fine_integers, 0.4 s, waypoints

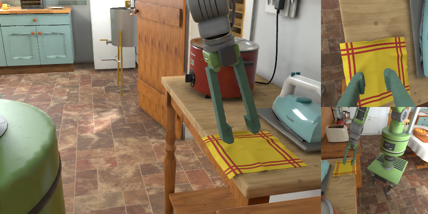R 649 -194 941, 22 -22 -95, 67 -67 31, 46. Camera -81 -431 1287, 78 50 -36, 54 -84 1
64900,-19366,94144,26253,10904,1706,4612

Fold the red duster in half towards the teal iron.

61171,-15635,93885,23322,9486,3119,4049
